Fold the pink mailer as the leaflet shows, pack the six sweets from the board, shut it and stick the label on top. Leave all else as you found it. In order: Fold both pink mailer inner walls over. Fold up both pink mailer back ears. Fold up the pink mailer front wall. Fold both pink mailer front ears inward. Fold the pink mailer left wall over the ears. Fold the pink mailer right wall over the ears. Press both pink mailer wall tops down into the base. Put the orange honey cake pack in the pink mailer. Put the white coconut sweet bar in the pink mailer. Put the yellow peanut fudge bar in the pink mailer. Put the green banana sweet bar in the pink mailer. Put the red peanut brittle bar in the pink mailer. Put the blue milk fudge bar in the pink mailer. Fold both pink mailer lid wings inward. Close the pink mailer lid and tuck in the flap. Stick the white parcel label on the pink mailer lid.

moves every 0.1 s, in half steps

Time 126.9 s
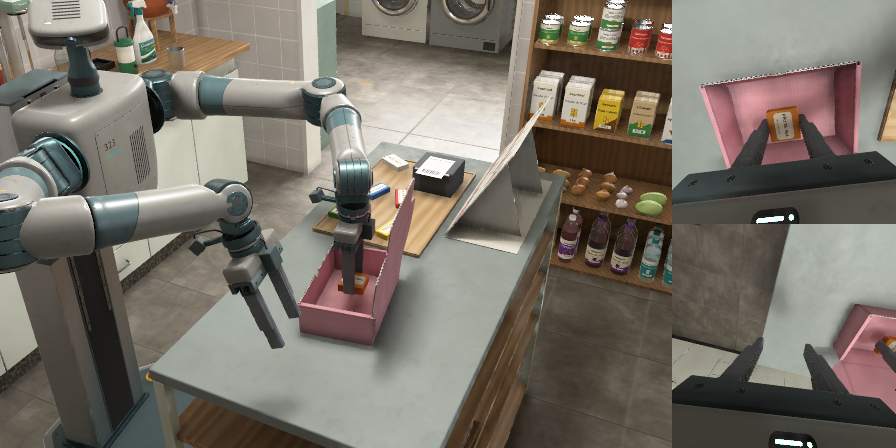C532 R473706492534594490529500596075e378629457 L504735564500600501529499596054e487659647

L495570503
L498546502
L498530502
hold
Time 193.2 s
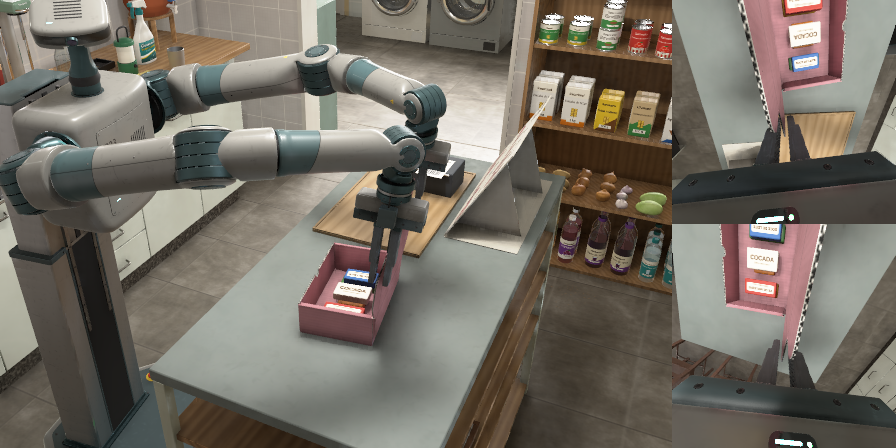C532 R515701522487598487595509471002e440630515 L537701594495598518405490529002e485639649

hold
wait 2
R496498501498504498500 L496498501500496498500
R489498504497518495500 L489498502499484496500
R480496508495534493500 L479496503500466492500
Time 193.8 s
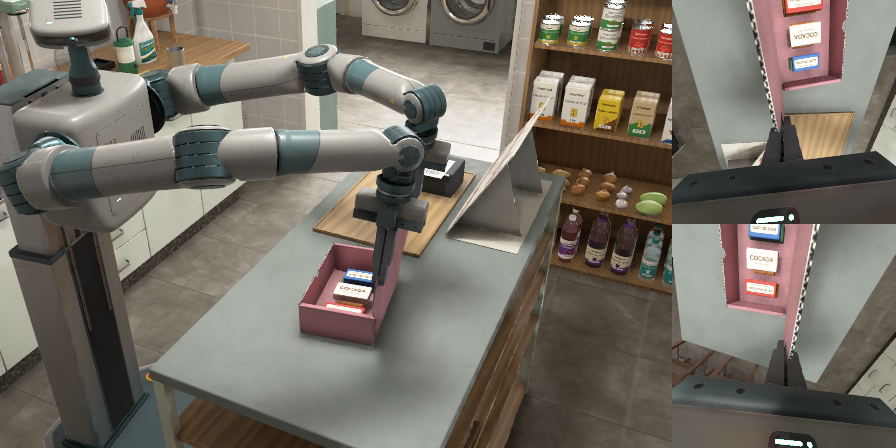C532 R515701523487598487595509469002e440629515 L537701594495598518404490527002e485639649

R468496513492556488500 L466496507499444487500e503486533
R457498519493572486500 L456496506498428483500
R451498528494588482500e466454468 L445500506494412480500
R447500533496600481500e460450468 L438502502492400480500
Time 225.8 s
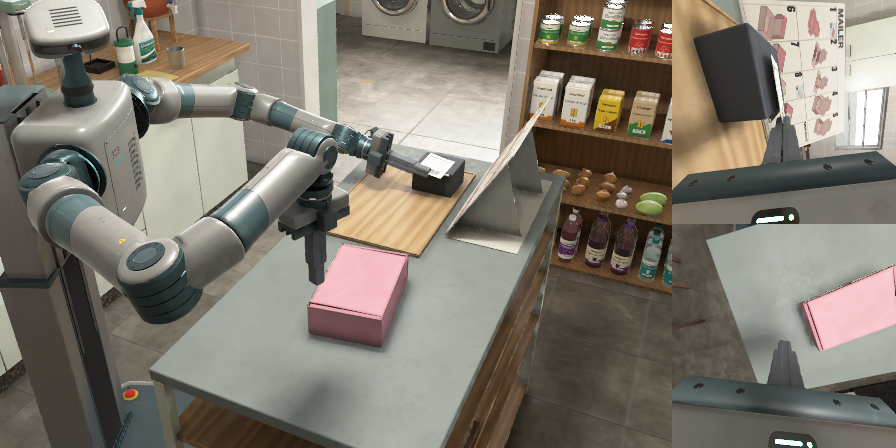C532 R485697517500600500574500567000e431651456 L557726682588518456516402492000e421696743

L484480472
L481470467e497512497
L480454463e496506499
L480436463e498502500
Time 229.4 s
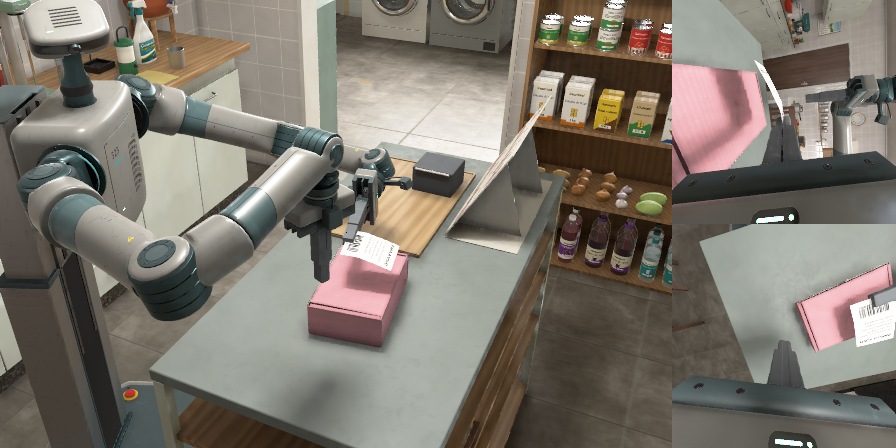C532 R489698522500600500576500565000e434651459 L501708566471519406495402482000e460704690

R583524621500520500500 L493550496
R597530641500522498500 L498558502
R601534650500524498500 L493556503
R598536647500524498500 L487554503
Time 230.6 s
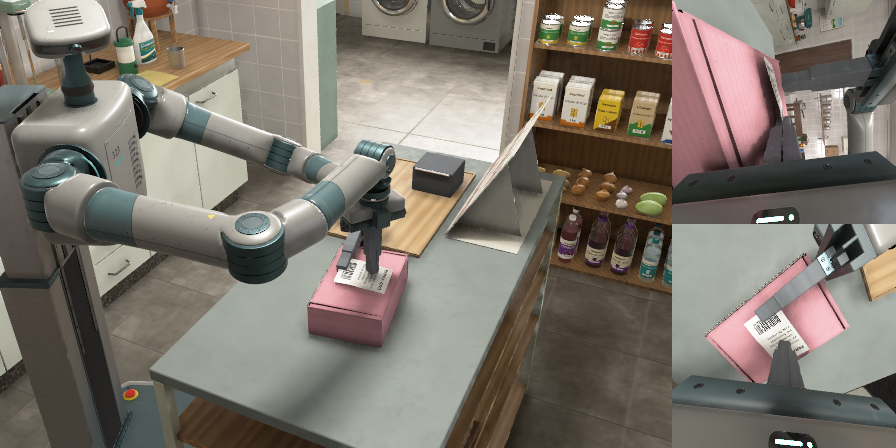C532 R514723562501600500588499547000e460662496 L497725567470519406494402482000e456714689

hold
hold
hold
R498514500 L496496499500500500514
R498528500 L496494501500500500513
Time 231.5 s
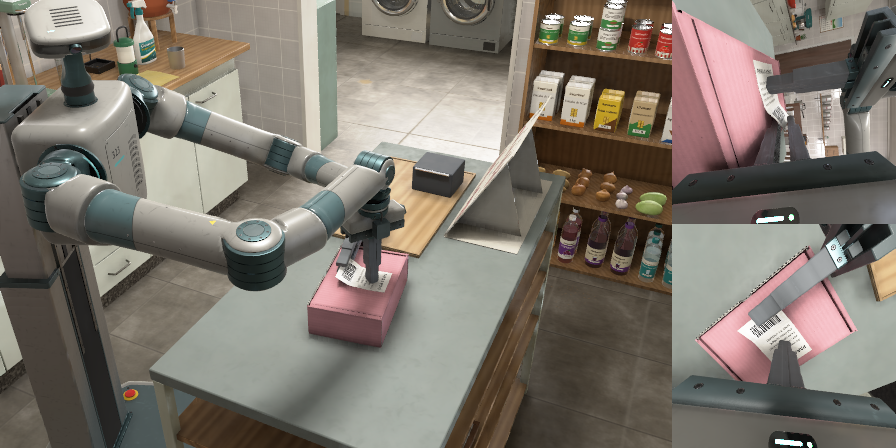C532 R513729562501600501588499547000e460666495 L497725567470519406494402482013e456714689

L505494522
L512494536
L519492553
L522488566
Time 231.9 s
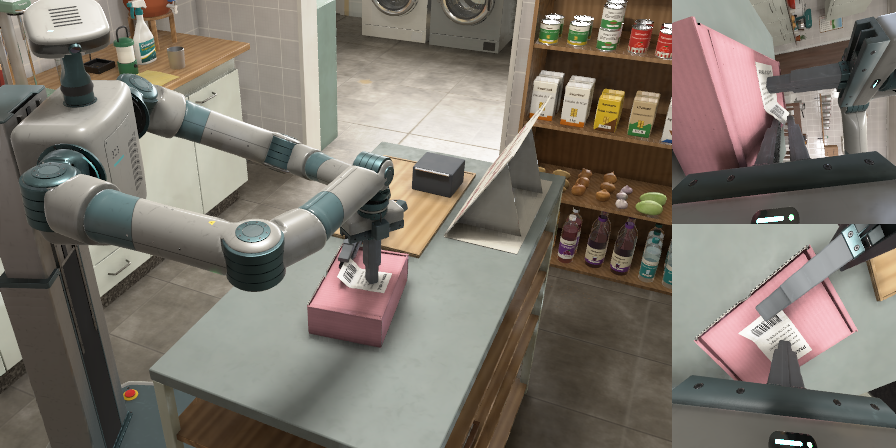C532 R513729562501600501588498547000e460666495 L499724572471519406494402482013e455713691

L521480570
R494506499 L518468568
R492494500 L521446572
R483480502e502482500 L522428577
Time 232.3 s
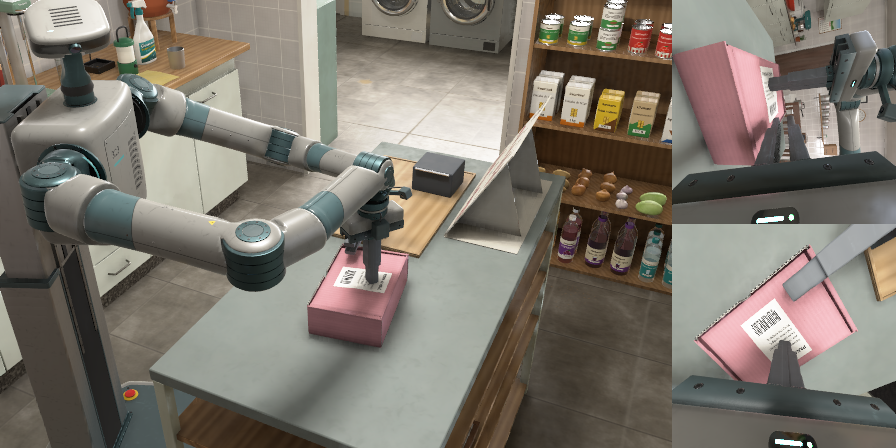C532 R513729562502600500588498547000e460666495 L502720583471519406494402482013e454710697

R461472510e497480493 L521422572e508452539
R439466517 L515428559
R421478523 L508448537
R417496524
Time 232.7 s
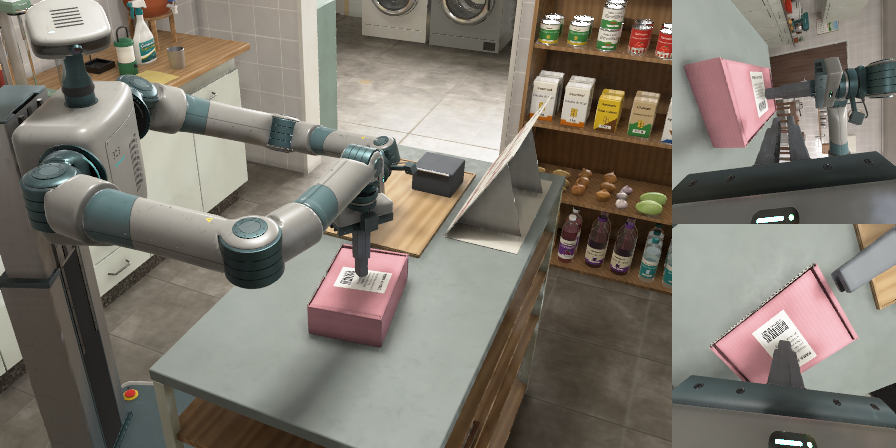C532 R506725564501600500588499547000e459663493 L506709593471519406494402482013e455703704

R434516518
R459526511
R478528505
R489522504
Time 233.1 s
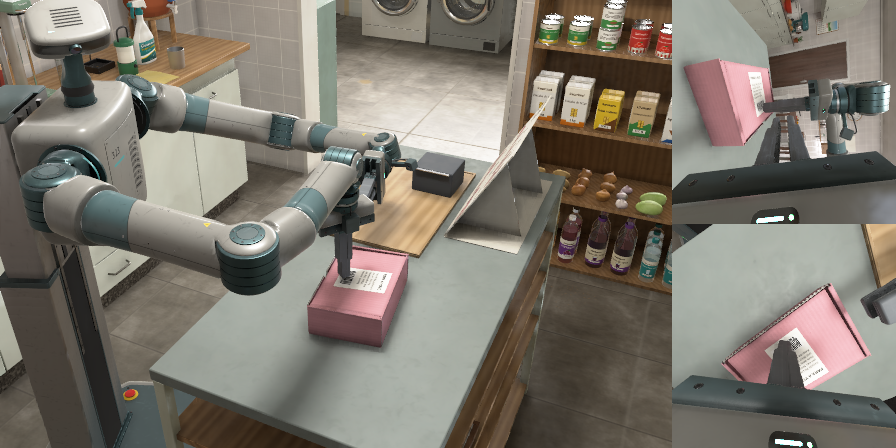C532 R498728566501600500588499547000e458665491 L506708593470519406494402482013e455703704

hold
R498502502
R498488502
R498476500
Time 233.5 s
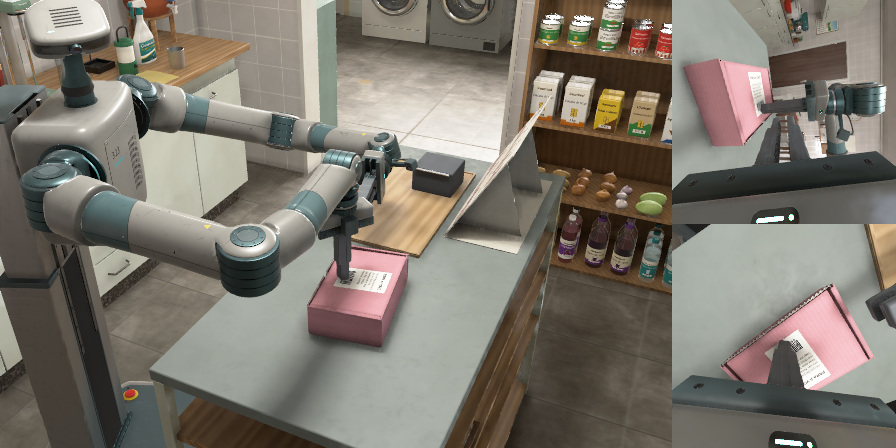C532 R498729566501600500588499547000e458666491 L506708593470519406494402482013e455703704

R498474500
hold
hold
hold
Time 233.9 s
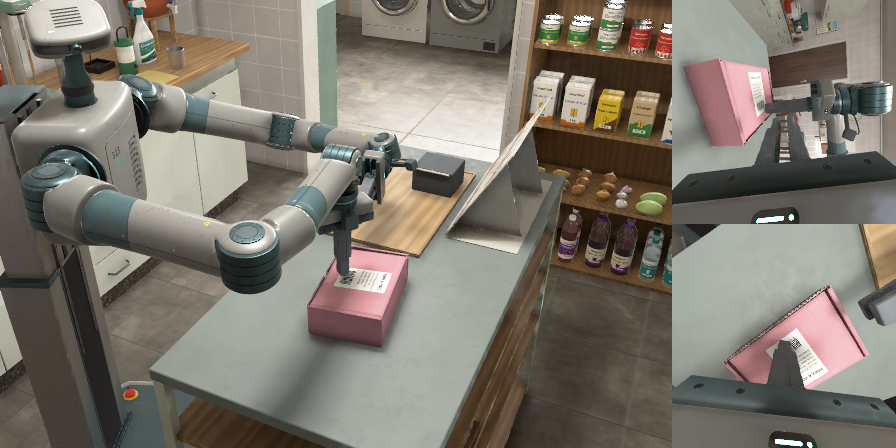C532 R498727566501600501588499547000e458664491 L506708593470519406494402482013e455703704

hold
R498478500500500500540 L498498500500500500540
R499456496500500500540 L498498500500500500540
R495426476500498500540 L496498499500500500540
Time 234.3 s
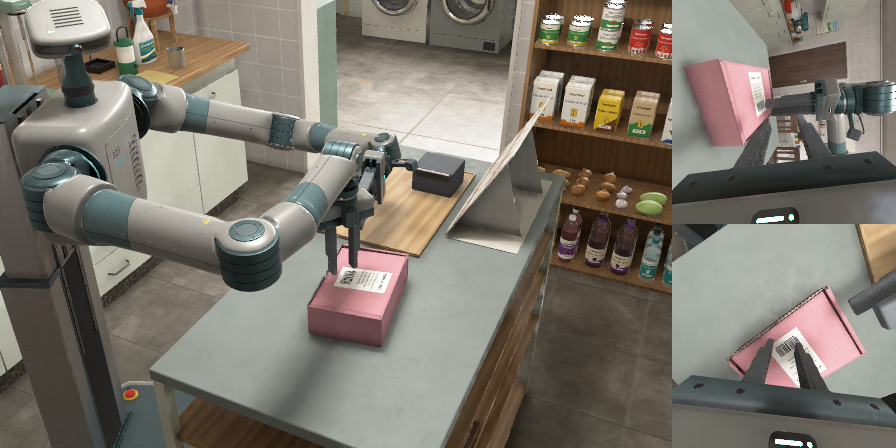C532 R498723566501600501588499547049e458663491 L506708593470518406495402482058e455703704

R489408450500494500521 L496498499500500500511
R476402408500486500500
R468408372500480500500
R460422350500478500500
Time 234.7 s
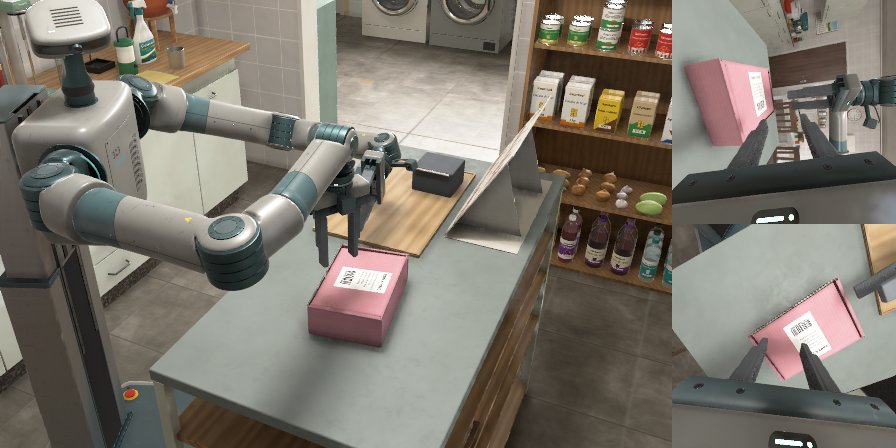C532 R495709552501600501585499553060e453655482 L506708594470518406495402482060e455703704

R461434348500478500500
R465450373498482502500
R472464406498486502500
R482480445
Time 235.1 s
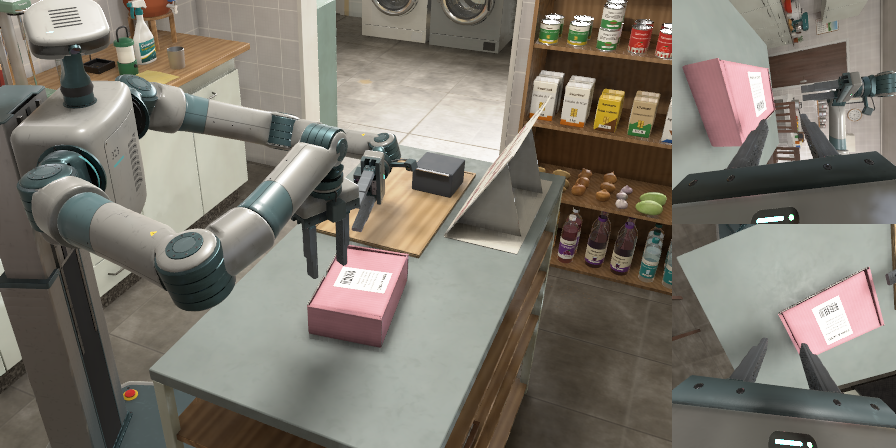C532 R490701533501600501579499561060e441653467 L506708593470519406495402482060e455703704

R490490473
hold
hold
hold
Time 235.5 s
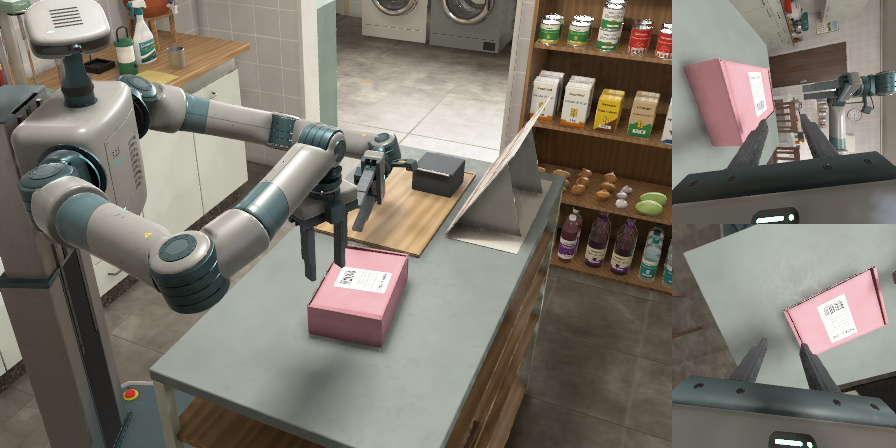C532 R489700531501600500578499562060e439652464 L506708593470518406495402482060e455703704

R498498500500500500500
hold
L498498502
hold
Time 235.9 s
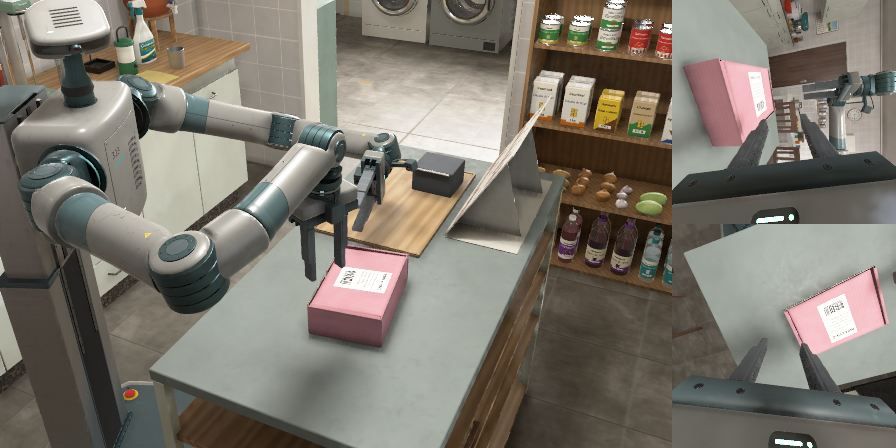C532 R489700530501600500578499562060e439652464 L506708593470519406495402482060e455703704

hold
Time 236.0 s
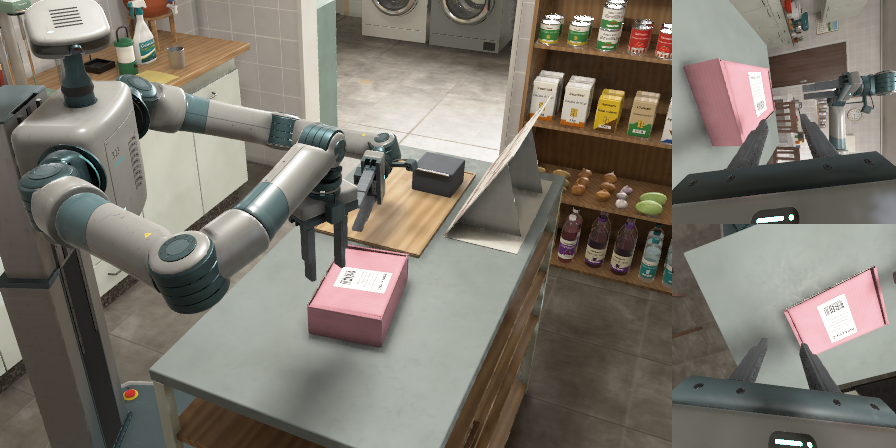C532 R489700530501600500578499562060e439652464 L506708593470519406495402482060e455703704

L498498502
done
